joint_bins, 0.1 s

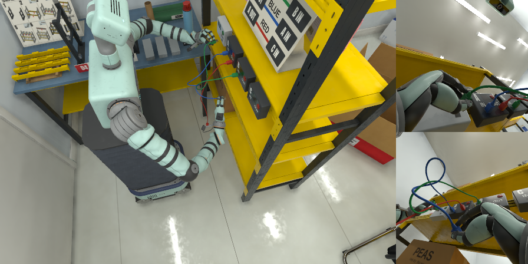R joints 38 36 -63 79 13 69 6, 468 -25 906, 34 94 -5, 13 1 99, 9, tips 14 29 104, 19 50 105, 3 50 106. L joints 31 65 -38 93 11 72 26, 491 220 1066, 38 -92 0, 0 0 -100, 9, tips 13 -28 105, 19 -49 106, 4 -50 105. Torso joints 245. Base. Camera 229 -717 1829, 8 50 -86, 97 -23 -5

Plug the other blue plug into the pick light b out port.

128 128 128 128 128 128 128 0 128 128 128 128 128 128 128 128 128 128 128 128 128 128 128 128 0 128 128 128 128 128 128 128 128 128 128 128 128 128
